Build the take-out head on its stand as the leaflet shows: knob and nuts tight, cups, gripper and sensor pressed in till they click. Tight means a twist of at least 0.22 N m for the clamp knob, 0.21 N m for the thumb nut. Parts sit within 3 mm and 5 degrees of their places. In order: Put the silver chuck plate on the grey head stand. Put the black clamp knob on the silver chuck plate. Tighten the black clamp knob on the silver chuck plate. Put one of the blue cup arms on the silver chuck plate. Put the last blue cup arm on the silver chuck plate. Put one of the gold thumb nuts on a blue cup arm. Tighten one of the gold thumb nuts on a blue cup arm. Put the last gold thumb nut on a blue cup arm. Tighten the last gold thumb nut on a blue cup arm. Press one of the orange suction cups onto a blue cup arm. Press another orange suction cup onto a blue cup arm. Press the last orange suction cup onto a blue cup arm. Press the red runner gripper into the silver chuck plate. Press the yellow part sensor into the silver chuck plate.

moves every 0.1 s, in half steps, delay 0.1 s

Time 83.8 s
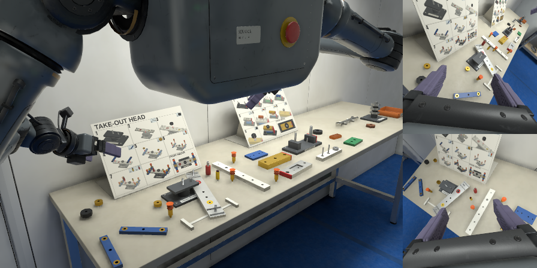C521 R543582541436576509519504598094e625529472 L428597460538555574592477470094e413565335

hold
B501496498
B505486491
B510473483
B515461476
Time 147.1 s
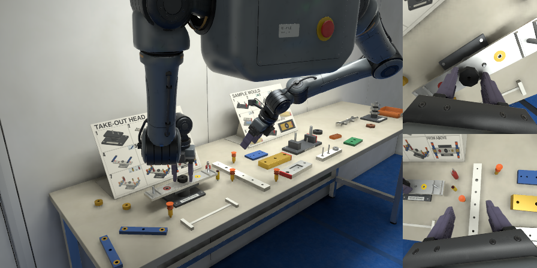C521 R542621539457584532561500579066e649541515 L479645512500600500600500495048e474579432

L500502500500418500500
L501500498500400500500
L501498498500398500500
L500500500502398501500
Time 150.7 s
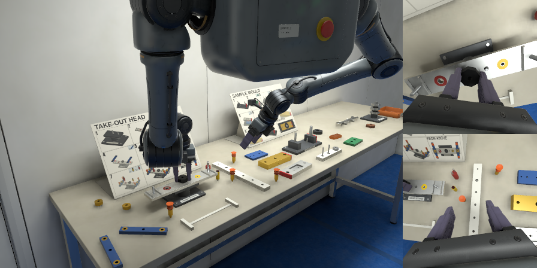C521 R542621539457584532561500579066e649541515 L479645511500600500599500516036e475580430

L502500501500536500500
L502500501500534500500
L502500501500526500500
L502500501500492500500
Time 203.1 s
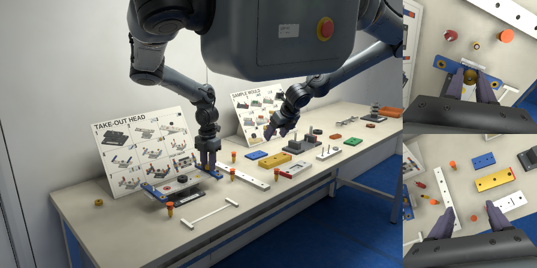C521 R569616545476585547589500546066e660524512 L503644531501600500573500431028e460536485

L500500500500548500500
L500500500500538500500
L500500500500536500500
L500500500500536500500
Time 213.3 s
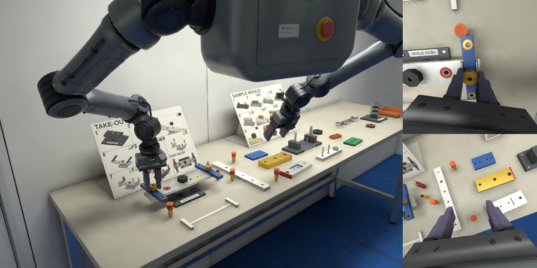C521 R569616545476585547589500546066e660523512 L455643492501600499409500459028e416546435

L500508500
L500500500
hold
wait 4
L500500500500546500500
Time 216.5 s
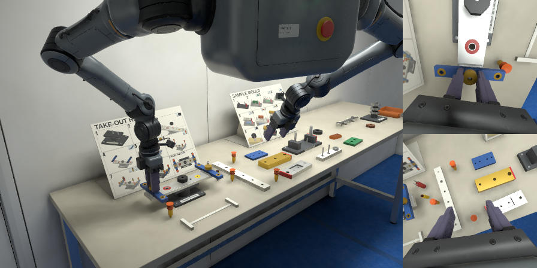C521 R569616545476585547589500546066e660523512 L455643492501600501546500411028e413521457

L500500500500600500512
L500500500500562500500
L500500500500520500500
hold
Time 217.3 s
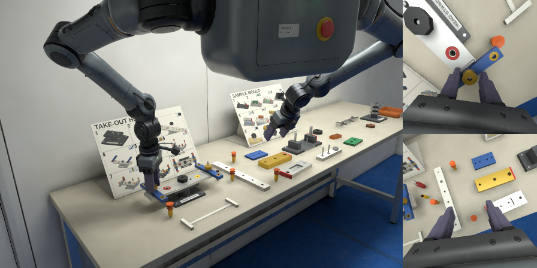C521 R569616545476585547589500546066e660523512 L455643492501600500480500402040e414519459

L500500500500416500500
L500502500500398500500
L500502500500396500500
L500500500500396500500
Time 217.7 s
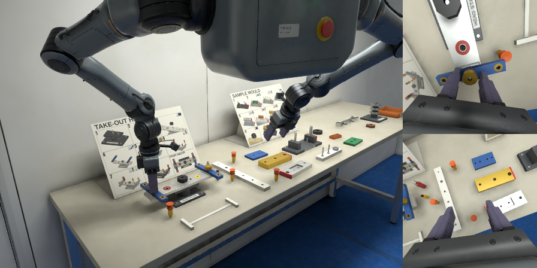C521 R569616545476585547589500546066e660523512 L455643492501600501533500406040e413523455

L500500500500396500500
L500500500500396500500
L500500500500396500500
L498500499500396500500
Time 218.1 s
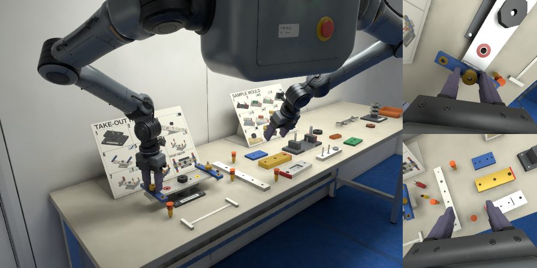C521 R569616545476585547589500546066e660523512 L455643492500600501591500458040e412529449

L500500500502396501500
L500500500500396500500
L500500500500396500500e505518488
L497500500499396502500
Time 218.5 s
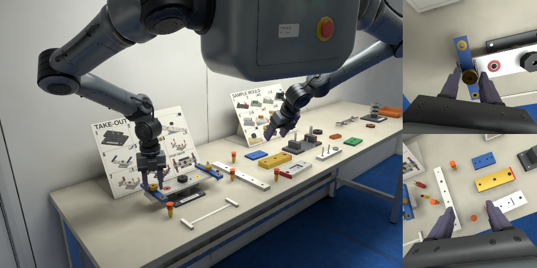C521 R569616545476585547589500546066e660523512 L455643492500600501593500537040e413535444

L499500502500396500500
L501502498500396500500
L501502498500396500500
L502500501500396500500
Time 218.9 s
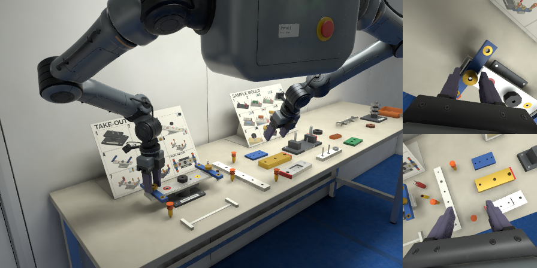C521 R569616545476585547589500546066e660523512 L454643492499600500538500593040e414539441

L500500500500396500500
L500500500500396500500e508516491
L501500498500396500500
L500500500500396500500
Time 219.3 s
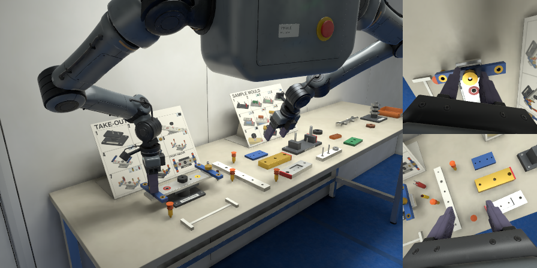C521 R569616545476585547589500546066e660523512 L455643492499600499460500591040e416544437

L501500498500396500500
L502500501500396500500
L502500501500396500500
L500500500500396500500e508514491
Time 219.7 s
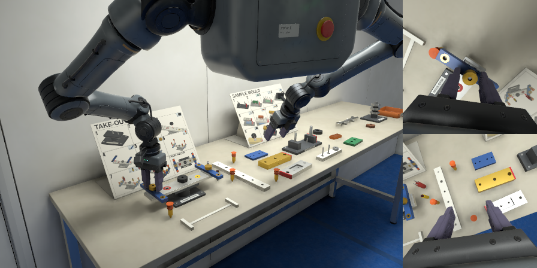C521 R569616545476585547589500546066e660523512 L455643492500600499406500534040e418548434

L498500499500404500500
L498500499500440500500
hold
hold
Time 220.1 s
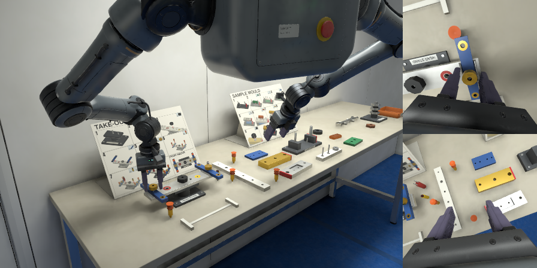C521 R569616545476585547589500546066e660524512 L455643492501600499405500470040e419551432

L499500502500500500460
hold
hold
hold
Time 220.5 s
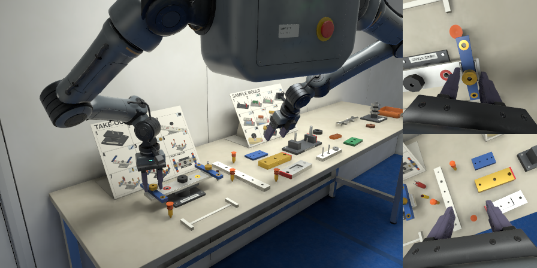C521 R569616545476585547589500546066e660523512 L455643492501600499405500468040e419551432

hold
hold
hold
hold
L500500500500546500500
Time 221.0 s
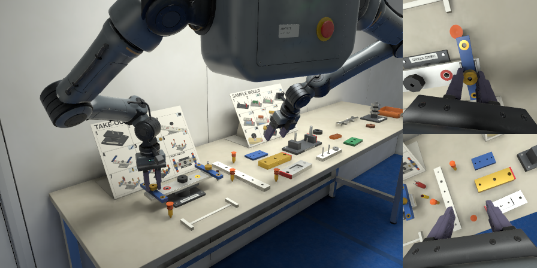C521 R569616545476585547589500546066e660524512 L455643492501600499405500469028e419551432

L500500500500590500500
L500500500500602500500
L500500500500604500500
L500500500500606500500
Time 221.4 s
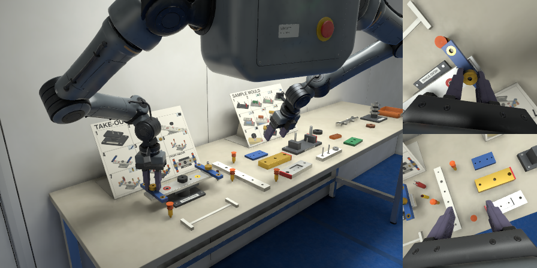C521 R569616545476585547589500546066e660524512 L455643492500600499402500522028e418549434

L500500500500604500500e490478518
L500500500500604500500
L500500500500604500500
L500500500500604500500
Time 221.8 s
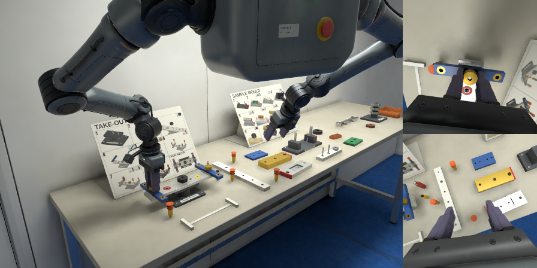C521 R569616545476585547589500546066e660523512 L455643492499600499448500586028e416544437

L500500500500604500500
L500500500500604500500e492476519
L500500500500604500500
L500500500500606500500
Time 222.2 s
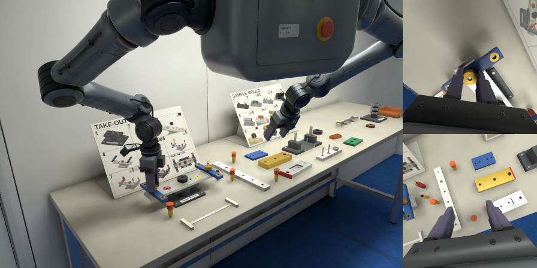C521 R569616545476585547589500546066e660524512 L455643492499600500526500597028e414540440

L500500500500604500500
L500500500500604500500
L500500500500604500500
L500500500500604500500e496474520
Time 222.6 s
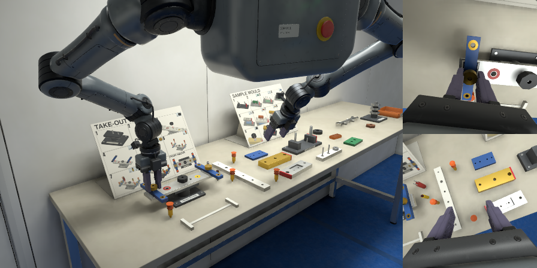C521 R569616545476585547589500546066e660523512 L455643492499600501588500548028e413535444

L500500500500604500500
L500500500500604500500
L500500500500604500500
L500502500500606500500
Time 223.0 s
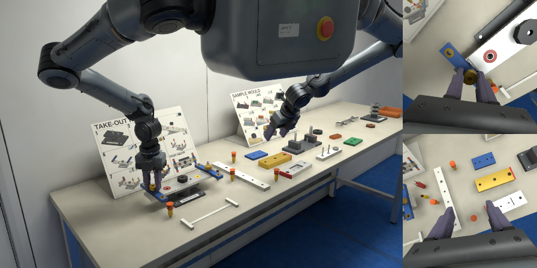C521 R569616545476585547589500546066e660523512 L455643492500600501596500471028e412530448

L500502500500606500500e503472528
L500502500500604500500
L500502500500604500500
L500502500500604500500
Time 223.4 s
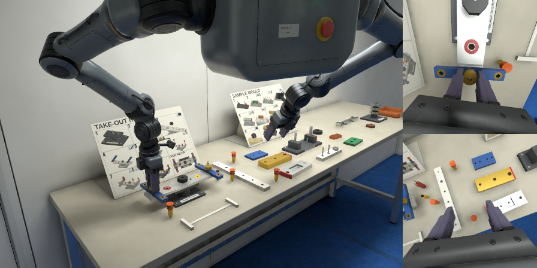C521 R569616545476585547589500546066e660524512 L455643492501600501544500410028e413524454

L500502500500596500512
L500502500500558500500
L500500500500520500500
hold
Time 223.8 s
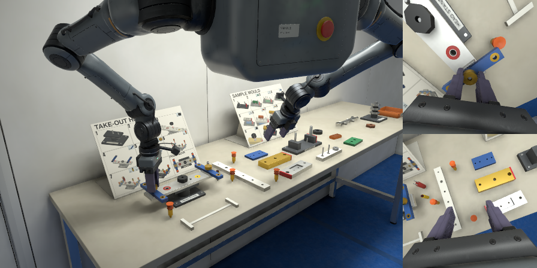C521 R569616545476585547589500546066e660524512 L455643492501600500481500402028e414520458

hold
hold
L500500500500492500500
L500500500500456500500
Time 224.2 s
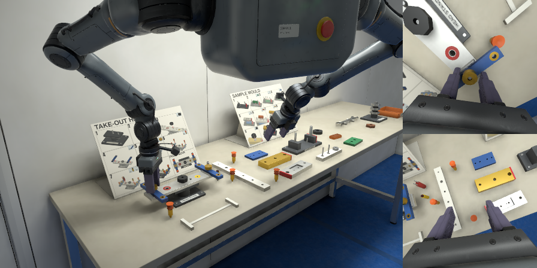C521 R569616545476585547589500546066e660523512 L455643492501600500479500402040e414520458

L500502500500418500500
L500502500500402500500
L500500500500400500500
L500500500500398500500
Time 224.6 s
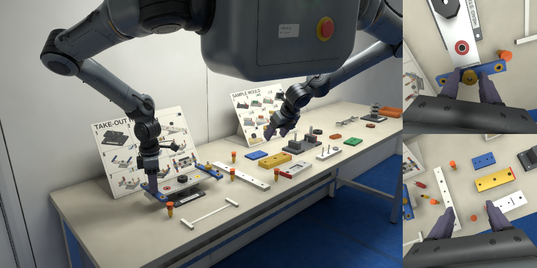C521 R569616545476585547589500546066e660523512 L455643492501600501531500405040e413524454

L500500500500398500500e497520479
L500500500500400500500
L499500502500398500500
L498500499500398500500
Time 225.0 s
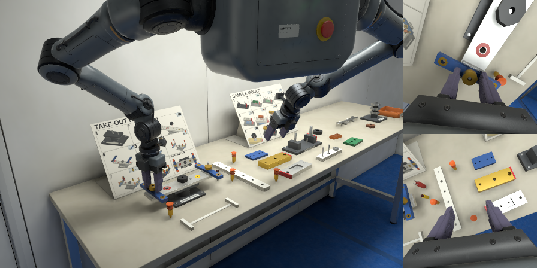C521 R569616545476585547589500546066e660524512 L455643492500600501589500455040e412529449

L500500500500400500500
L500500500500398500500
L500500500499398502500
L500500500499398502500e506518490
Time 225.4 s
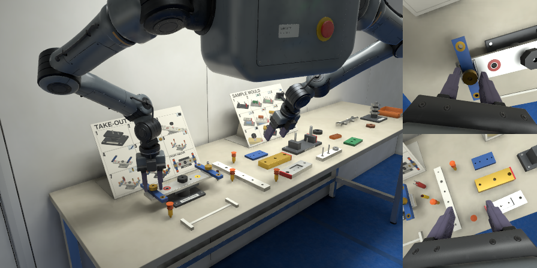C521 R569616545476585547589500546066e660523512 L455643492500600501595500531040e413534444

L502500501502398501500
L500500500502400501500
L500502497500400500500
L500502500500398500500
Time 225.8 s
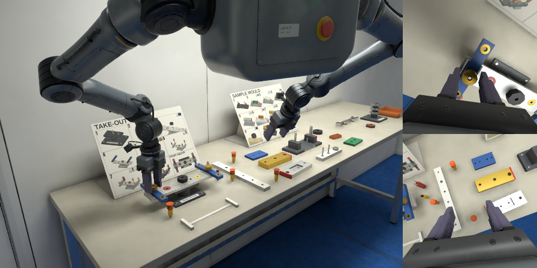C521 R569616545476585547589500546066e660523512 L455643492498600500545500589040e414539441

L500500500500398500500e506516490
L502500501500398500500
L500500500500398500500
L501500498500398500500
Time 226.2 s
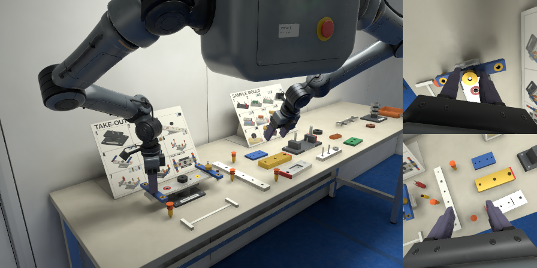C521 R569616545476585547589500546066e660523512 L455643492499600499469500595040e416543438

L501500498500400500500
L500500500500400500500
L500500500500406500500e506512490
L500500500500442500500
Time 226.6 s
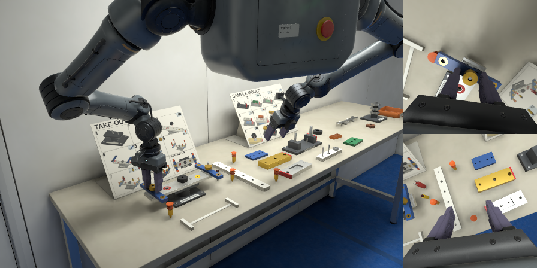C521 R569616545476585547589500546066e660523512 L455643492500600499411500545040e418548434

L500500500500480500500
hold
L500500500500500500460
hold
hold
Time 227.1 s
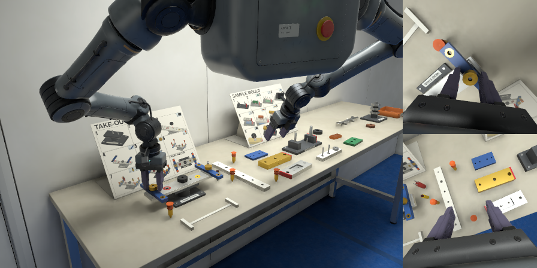C521 R569616545476585547589500546066e660523512 L455643492500600499402500520040e418549434

hold
hold
hold
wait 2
L500500500500544500500
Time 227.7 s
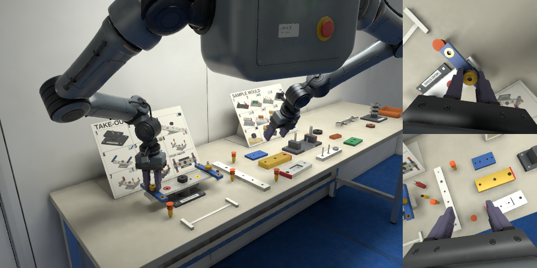C521 R569616545476585547589500546066e660523512 L455643492500600499402500520028e418549434

L500500500500588500500
L500500500500602500500
L500500500500602500500
L500500500500602500500
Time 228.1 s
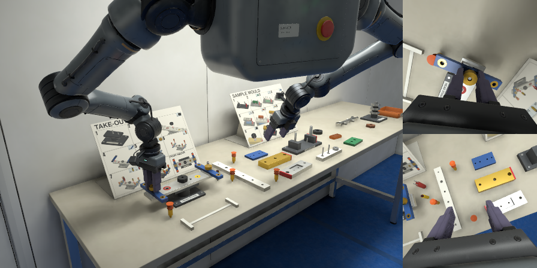C521 R569616545476585547589500546066e660523512 L455643492499600499426500567028e417546436

L500500500500602500500e490478518
L500500500500602500500
L500500500500600500500
L500500500500600500500
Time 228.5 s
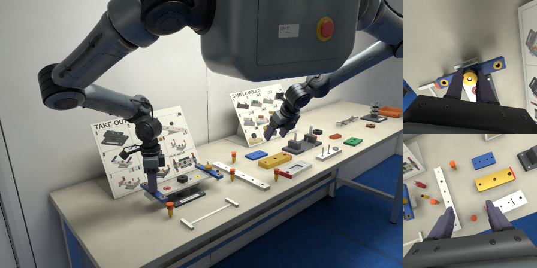C521 R569616545476585547589500546066e660524512 L455643492499600500495500600028e415542439

L501500498500602500500
L501500498500602500500
L501500498500602500500e495476519
L501500498500602500500
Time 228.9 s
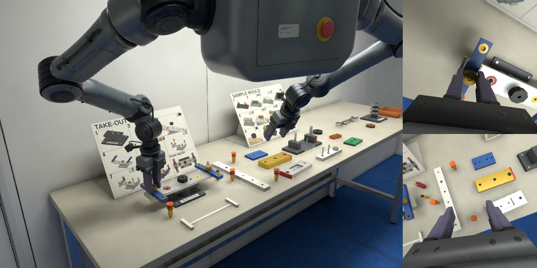C521 R569616545476585547589500546066e660524512 L455643492499600501567500575028e413538442

L501500498500602500500
L501500498500602500500
L501500498500602500500
L501500498500602500500e499474523
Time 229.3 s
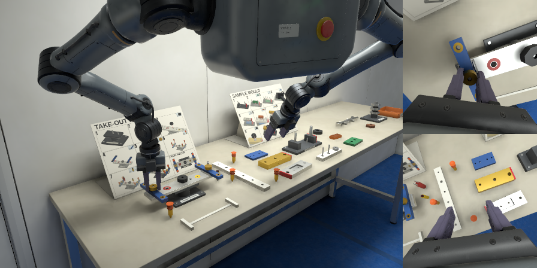C521 R569616545476585547589500546066e660523512 L455643492500600501600500505028e412533446

L500500497500602500500
L500500497500602500500
L500500497500602500500
L498502499500600500500
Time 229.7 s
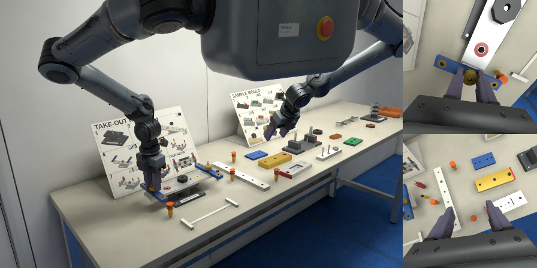C521 R569616545476585547589500546066e660523512 L455643492501600501574500433028e412527450

L498502499500600500500
L498502499500602500500
L498502499500596500512e508472530
L498500499500558500500
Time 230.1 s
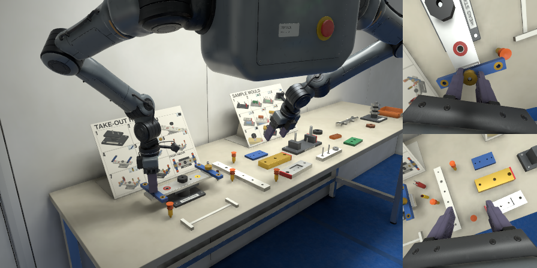C521 R569616545476585547589500546066e660523512 L455643492502600500505500400028e413522456

hold
L498500499500502500500
hold
L502500501
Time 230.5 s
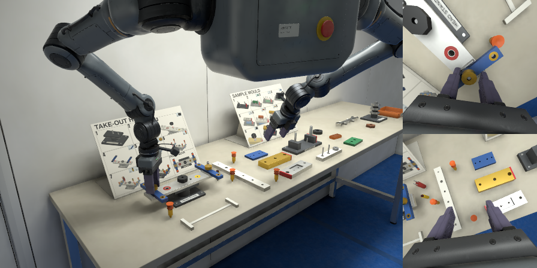C521 R569616545476585547589500546066e660523512 L455644492502600500479500402040e414520458

L502500501500492500500
L502500501500458500500
L500500500500420500500
L498500499500404500500
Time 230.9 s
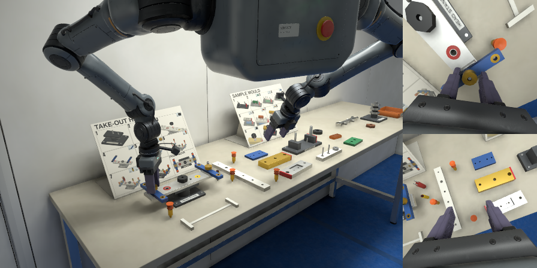C521 R569616545476585547589500546066e660523512 L455643492502600500493500400040e414521457

L499500502500402500500
L499500502499402502500
L500502500499402502500
L500502500502402501500
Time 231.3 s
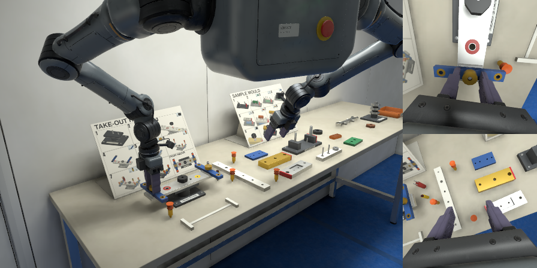C521 R569616545476585547589500546066e660523512 L455643492501600501563500422040e412526451

L500500500502402501500
L500500500500402500500e500518484
L500500503500402500500
L500500500500402500500
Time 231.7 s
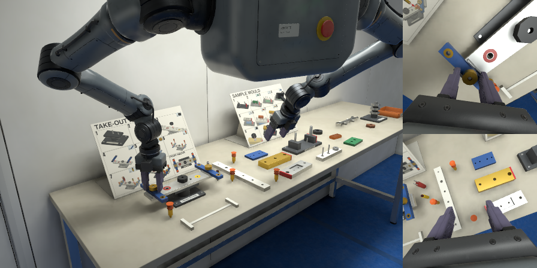C521 R569616544476585547589500546066e660523512 L455644492500600501599500487040e412531447

L498500499500402500500
L500500500500400500500
L500500500500402500500
L500500500500402500500
